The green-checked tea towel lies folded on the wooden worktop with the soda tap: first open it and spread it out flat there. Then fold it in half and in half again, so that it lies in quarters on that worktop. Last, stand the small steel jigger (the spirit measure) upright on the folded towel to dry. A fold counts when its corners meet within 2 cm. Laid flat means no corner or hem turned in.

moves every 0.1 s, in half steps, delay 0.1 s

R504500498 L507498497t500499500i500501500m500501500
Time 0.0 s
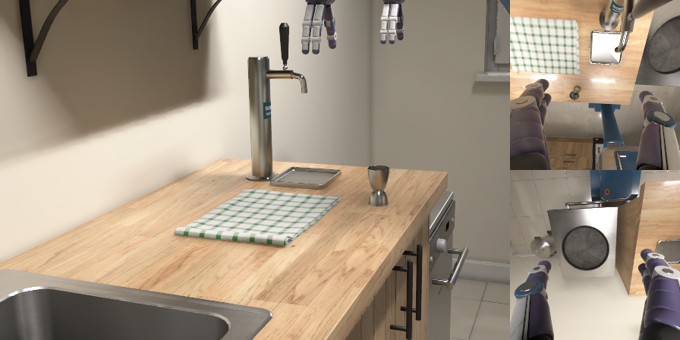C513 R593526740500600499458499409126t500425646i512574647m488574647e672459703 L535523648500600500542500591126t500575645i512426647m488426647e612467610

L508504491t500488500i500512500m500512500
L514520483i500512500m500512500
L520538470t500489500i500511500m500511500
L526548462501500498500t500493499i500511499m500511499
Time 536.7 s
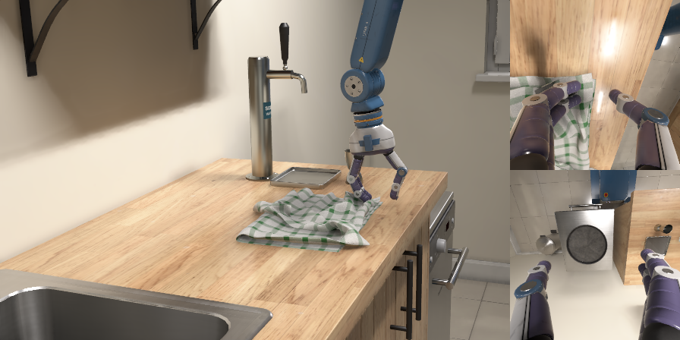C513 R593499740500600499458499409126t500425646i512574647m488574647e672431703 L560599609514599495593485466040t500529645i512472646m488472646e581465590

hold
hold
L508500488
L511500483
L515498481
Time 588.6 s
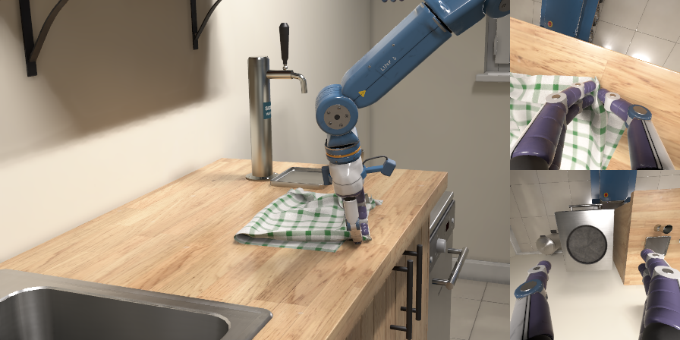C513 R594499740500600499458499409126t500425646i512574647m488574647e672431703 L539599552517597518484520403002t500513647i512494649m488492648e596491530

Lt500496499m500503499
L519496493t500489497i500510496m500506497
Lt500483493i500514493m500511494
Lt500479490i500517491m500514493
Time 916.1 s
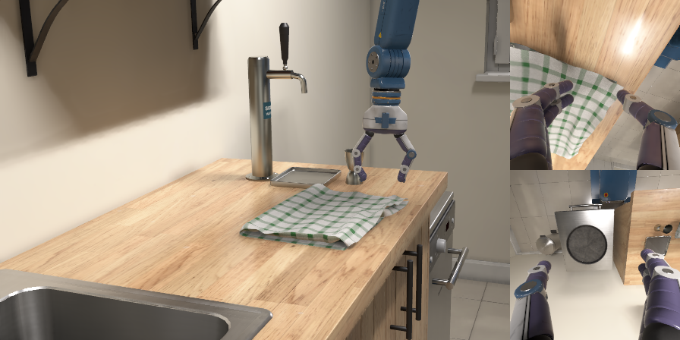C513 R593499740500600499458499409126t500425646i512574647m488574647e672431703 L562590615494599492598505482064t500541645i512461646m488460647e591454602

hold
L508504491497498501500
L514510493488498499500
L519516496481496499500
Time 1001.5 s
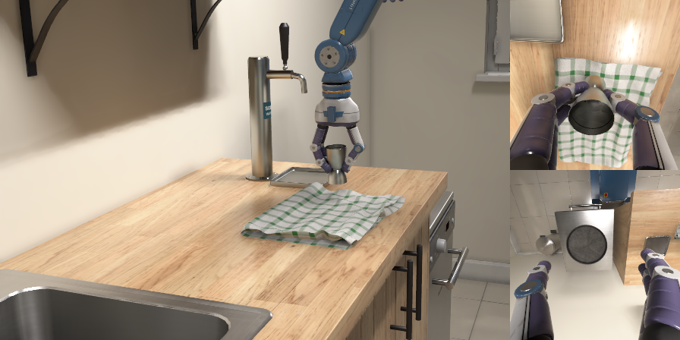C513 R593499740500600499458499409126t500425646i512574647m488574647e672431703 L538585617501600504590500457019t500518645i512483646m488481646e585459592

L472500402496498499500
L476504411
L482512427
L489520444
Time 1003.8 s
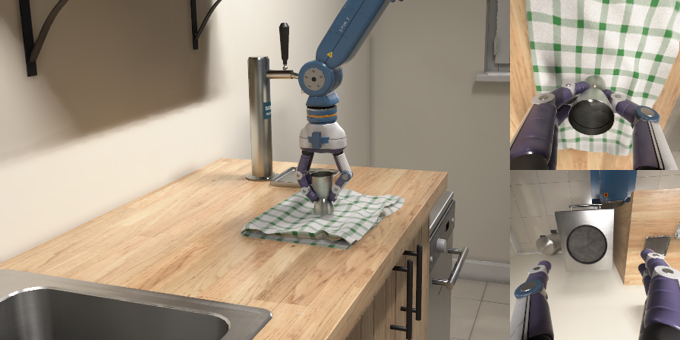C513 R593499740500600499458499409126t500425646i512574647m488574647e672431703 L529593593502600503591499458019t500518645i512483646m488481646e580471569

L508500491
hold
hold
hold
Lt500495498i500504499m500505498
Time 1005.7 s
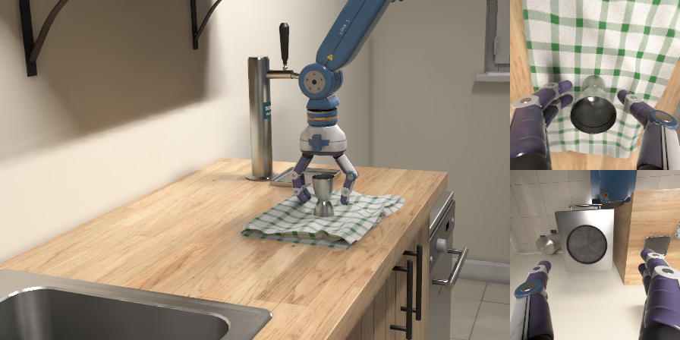C513 R593499740500600499458499409126t500425646i512574647m488574647e672431703 L529593593502600503591500458066t500542645i512459646m488459647e580471569

L509426490
L513424495
L519430501
L534444513495498497500
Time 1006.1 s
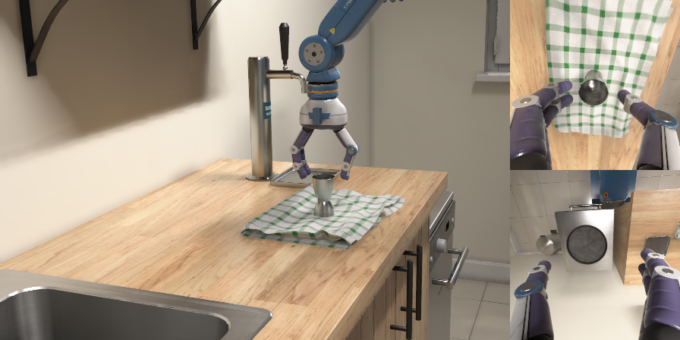C513 R593499740500600499458499409126t500425646i512574647m488574647e672431703 L529579594501600503591500458066t500542645i512459646m488459647e586464564

L549458524493498496500
L561466534493500496500
L567468540493500496500
L569472541493500496500
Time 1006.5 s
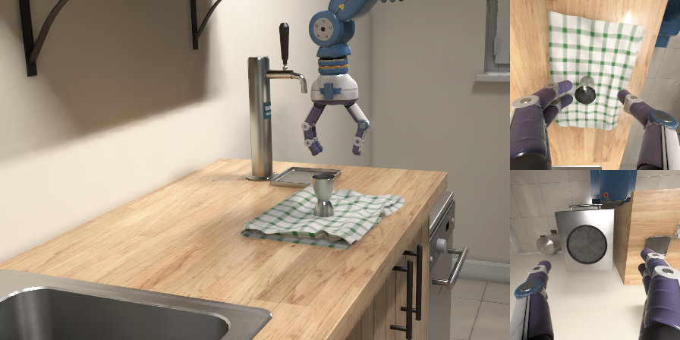C513 R593499740500600499458499409126t500425646i512574647m488574647e672431703 L538570600503600499591497458066t500542645i512459646m488459647e592455566

L569474541493500496500
L560476536494498494500
L546480529
L527490513499500497500
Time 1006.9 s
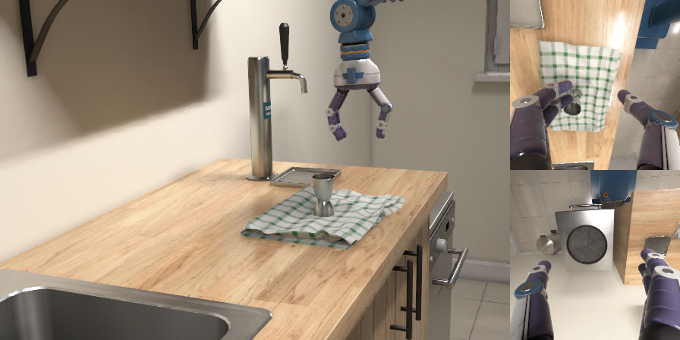C513 R593499740500600499458499409126t500425646i512574647m488574647e672431703 L550564609505600494590493458066t500542645i512459646m488459647e598446579

L512496501
hold
hold
hold
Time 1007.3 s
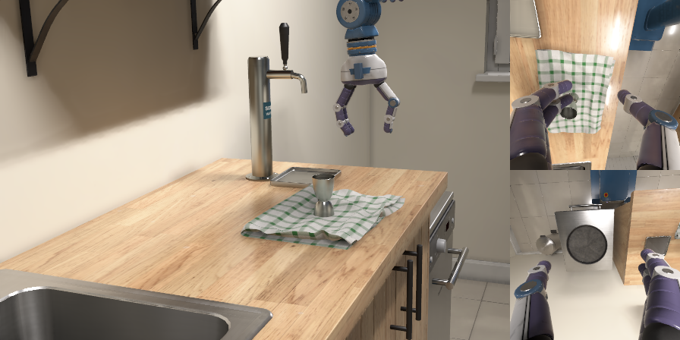C513 R593499740500600499458499409126t500425646i512574647m488574647e672431703 L554563612507600494590491458066t500542645i512459646m488459647e600444583

hold
hold
L504498493
hold
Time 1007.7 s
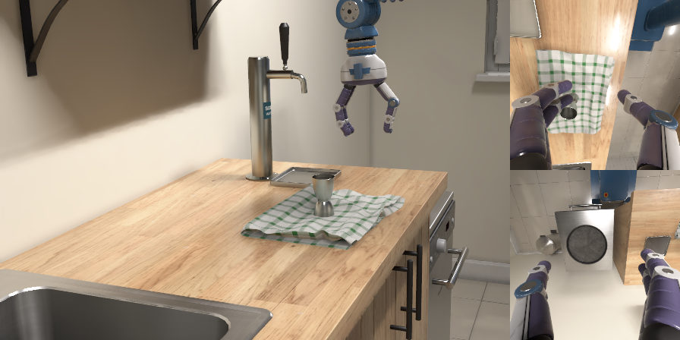C513 R593499740500600499458499409126t500425646i512574647m488574647e672431703 L554563612507600494590491458066t500542645i512459646m488459647e600444583

hold
hold
hold
hold
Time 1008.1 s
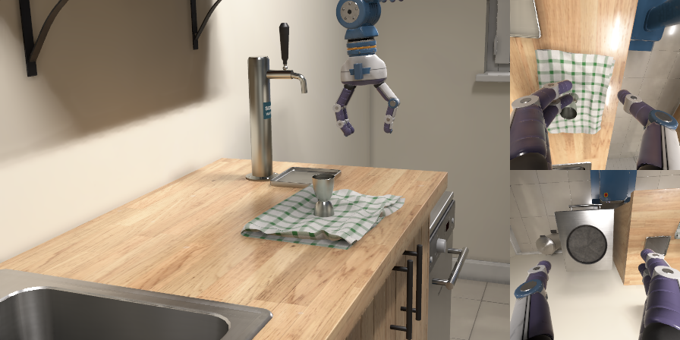C513 R593499740500600499458499409126t500425646i512574647m488574647e672431703 L554563612507600494590491458066t500542645i512459646m488459647e600444582

hold
hold
hold
hold
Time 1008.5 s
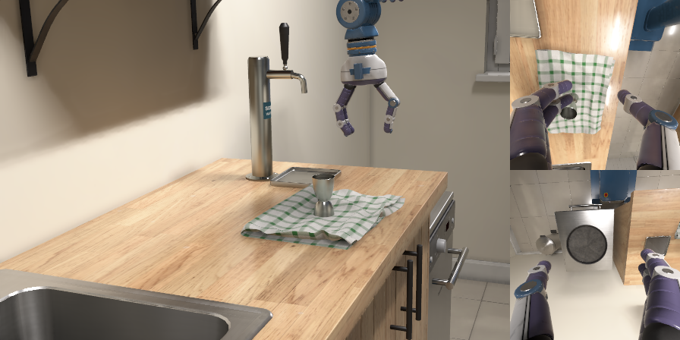C513 R593499740500600499458499409126t500425646i512574647m488574647e672431703 L554563612507600494590491458066t500542645i512459646m488459647e600444582

hold
hold
hold
hold
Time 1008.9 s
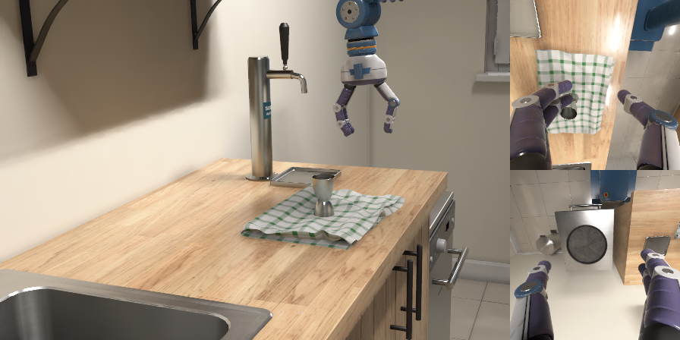C513 R593499740500600499458499409126t500425646i512574647m488574647e672431703 L554563612507600494590491458066t500542645i512459646m488459647e600444582

done
